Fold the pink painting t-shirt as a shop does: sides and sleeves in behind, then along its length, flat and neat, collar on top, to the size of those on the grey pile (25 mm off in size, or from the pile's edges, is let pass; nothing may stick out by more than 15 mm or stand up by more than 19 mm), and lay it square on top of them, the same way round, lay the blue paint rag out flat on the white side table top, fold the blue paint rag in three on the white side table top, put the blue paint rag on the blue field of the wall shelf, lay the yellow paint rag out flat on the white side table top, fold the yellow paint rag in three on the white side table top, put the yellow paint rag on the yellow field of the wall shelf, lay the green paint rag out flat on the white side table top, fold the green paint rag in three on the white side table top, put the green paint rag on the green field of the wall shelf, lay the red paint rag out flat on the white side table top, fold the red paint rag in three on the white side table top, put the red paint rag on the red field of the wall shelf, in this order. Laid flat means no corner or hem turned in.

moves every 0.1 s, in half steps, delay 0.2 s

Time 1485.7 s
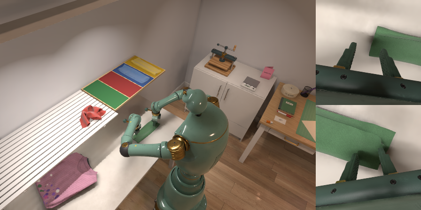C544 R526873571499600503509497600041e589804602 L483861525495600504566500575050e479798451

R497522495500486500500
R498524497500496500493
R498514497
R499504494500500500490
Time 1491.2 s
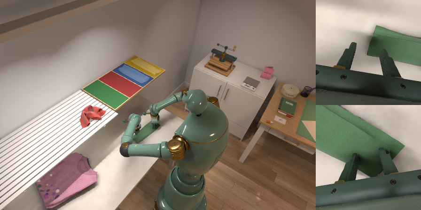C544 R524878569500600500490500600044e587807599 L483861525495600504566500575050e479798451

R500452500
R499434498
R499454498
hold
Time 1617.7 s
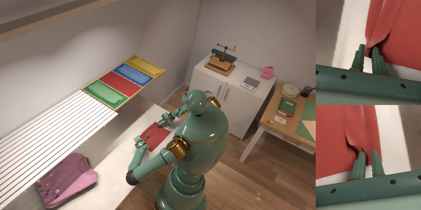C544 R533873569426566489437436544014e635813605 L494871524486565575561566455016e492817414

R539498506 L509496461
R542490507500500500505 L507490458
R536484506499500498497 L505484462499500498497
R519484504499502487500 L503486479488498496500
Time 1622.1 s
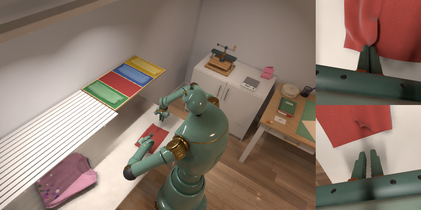C544 R540861571497600496418499557011e603797610 L501874510482588543573541446002e487812420

L503494489
L506498482
L508502471491502496500
L510502463482504490500
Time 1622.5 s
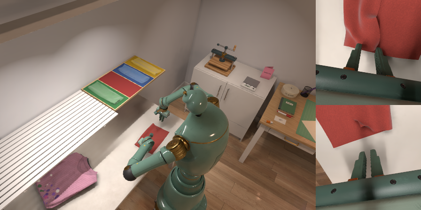C544 R540861571497600496418499557011e603797610 L502874509482588543573541446029e487812419

L510490468479506489500
L509480476478508490493
L501476497479514492500
L493476519480520494500
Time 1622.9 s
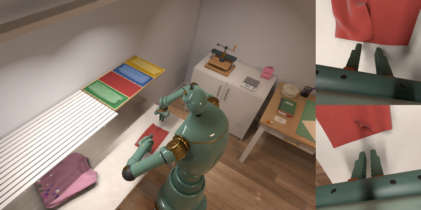C544 R540861571497600496418499557011e603797610 L504872501490595530573528438022e485807418

L487474529480522494500
L487474532481522493500
L489474531482522494500
L492476529482522494500
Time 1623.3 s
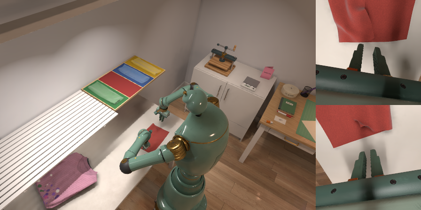C544 R540862571497600496418499557011e603797610 L502867506497598519565516425022e482804426

L490476530482522494500
L491476527485520495500
L493484516491512496500
L499494506
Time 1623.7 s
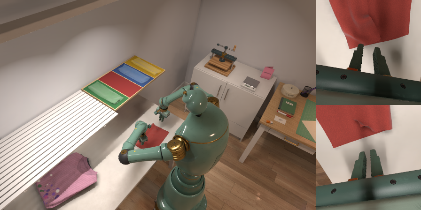C544 R540862572497600496418499557011e603797610 L499861513504600504550501414022e478798442

hold
hold
R496502498500494500500 L516500488499508503533
R490504492500486500500 L532500475499514503500
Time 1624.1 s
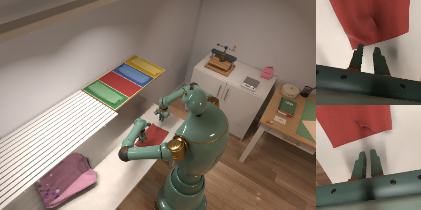C544 R540861571497600496418499557011e603797610 L499861514505600503549500413022e478797443

R483508487502478499500 L538500470499516503500
R477510486502470499500 L538500470498518504500
R474512485502468499500 L534500472498518504500
R474512485502466499500 L535500473498518504500
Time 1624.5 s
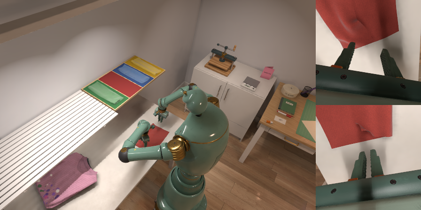C544 R537863570498600496411500546011e600798609 L505861509503600502539500408055e478798441

R475514483502466499500 L537500472498518504500
R474514481502466499503 L536500475499516503500
R475514483503468501500 L524500485
R474514485503468501496
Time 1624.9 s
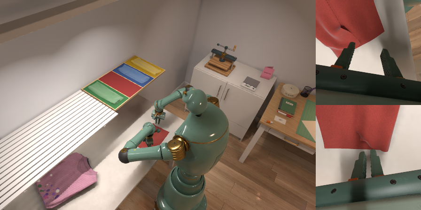C544 R531866566500600497403501522011e593800605 L513861503500600500527500404055e478798440

R474516485502468499500
R476516484502468499497
R483524487503472501500 L500500500500502500500
R490532492503476501500
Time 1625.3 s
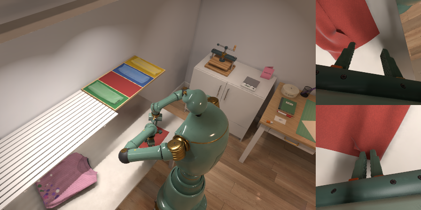C544 R524870562502600499400502494007e585804599 L515861502500600500525500403055e478798440

R500534496
R508532497500496500513
R513518502
R517506504500500500518
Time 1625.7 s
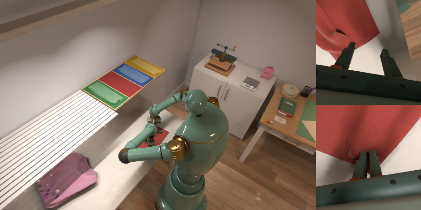C544 R523877561502600500401502483007e584807597 L515861502500600500524500403055e478798440

R517500504
R514500503500500500512
R514500503
R515502502500502500513
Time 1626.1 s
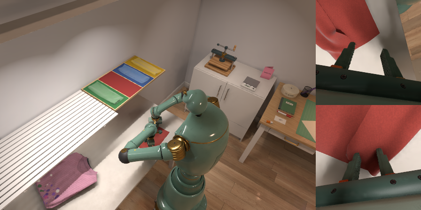C544 R527878562502600500401502483045e586809598 L515861502500600500524500403055e478798440

R515500502
R515500502500500500513
R515500502
R514496500
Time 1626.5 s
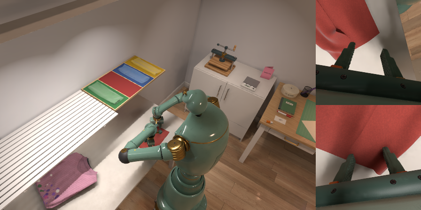C544 R530878563501600500401501484071e589808599 L515861502500600500524500403055e478798440

R509478499
R506458499500500500490
R525454494500500500483
R549462488
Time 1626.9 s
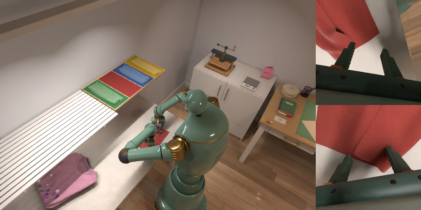C544 R532875563501600500401501484072e591807601 L515861502500600500524500403055e478798440

R562466490500500500500 L502498499
R566468492
R563468491500500500500
R559468492498500501500
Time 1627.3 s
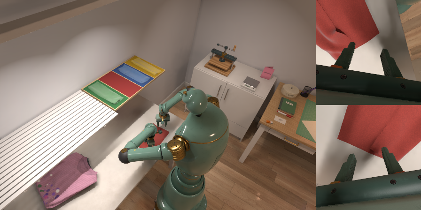C544 R542867561500600500401500483055e596802606 L515861502500600500524500403055e478798440

R536480494
hold
hold
R500500500
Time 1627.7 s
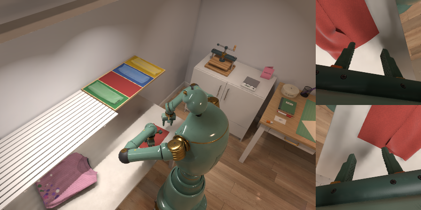C544 R552861559499600499401499483055e604799610 L515861502500600500524500403055e478798440

R503502498500500500503 L503502501500500500503
R508520490501498502500 L510520501
R513540483501496502493 L518542498501502502493
R513550480501494502500 L521550496503504501500
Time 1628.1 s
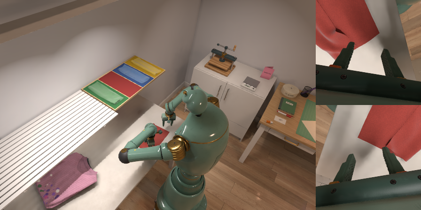C544 R553863559499600500401499483058e604800609 L516863502500600500524500403058e479800441

R513550483499494503497 L521548496503504501494
R514552484499494503500 L517550497
R511548488 L512548500
R505530492 L507530500502502499500
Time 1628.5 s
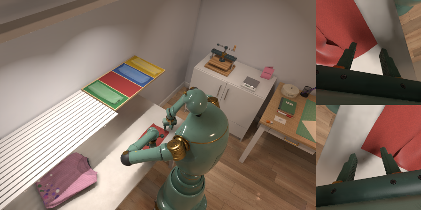C544 R555875555498600500402498479050e606807606 L520874502499600501521501402050e482808441

hold
hold
hold
R499502498500500500494 L500502500500500500494
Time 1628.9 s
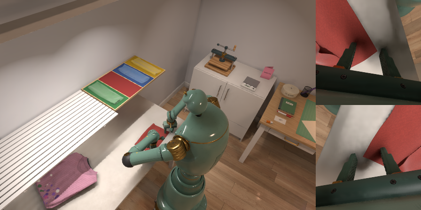C544 R556879554498600500402498478050e606810605 L521878502499600502521502402050e483810441

R495504496500500500488 L499502503500500500488
R494504494 L499504506
R494504499499500498493 L499504506499498498493
R494504499 L497502507
R494506499500500500495 L496502505498500501495
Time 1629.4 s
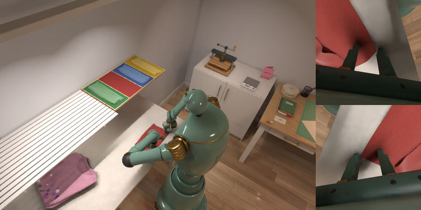C544 R555879553497600500402497478031e605810605 L521878503499600503521503402031e483810441

R492506498 L497502507
R492506498501500497494 L497504507500500500494
R492506498 L497504507
R493506500500500500494 L499504506500500500494
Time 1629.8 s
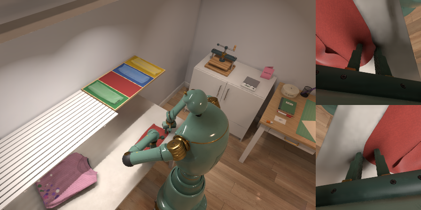C544 R553879553497600499402497478019e603810604 L520878504499600502521502402020e483810442

R493506500 L497504507
R496508500500500500495 L497504507497500499495
R493508500 L497504507
R493506500501500497495 L498504504500500500495
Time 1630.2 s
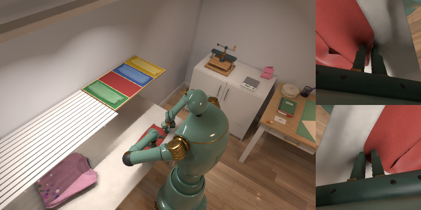C544 R552879552497600499402497478013e603810604 L520878505499600503521503402013e483810443

hold
R498504501500500500500 L500502500
R501494502 L500492500
R501484502 L499482498
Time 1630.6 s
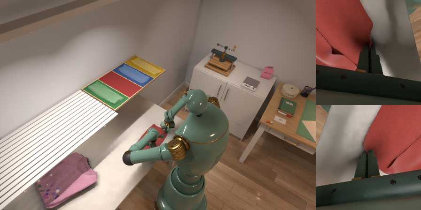C544 R551879552498600499402498478002e601810604 L520878506500600502521502402002e483810444

R500484500 L499482498
R500492500 L499492498
hold
hold
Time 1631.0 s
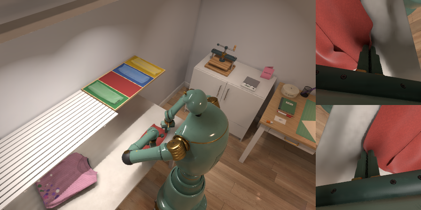C544 R551876552498600499402497478002e601809604 L520875506500600502521502402002e483809444

R497488502493512500500 L498490501503490493500
R495476503484524501500 L497480502506478487500
R496474505481528500500 L493478504507474484500
R494478506481528500500 L492480505508474483500
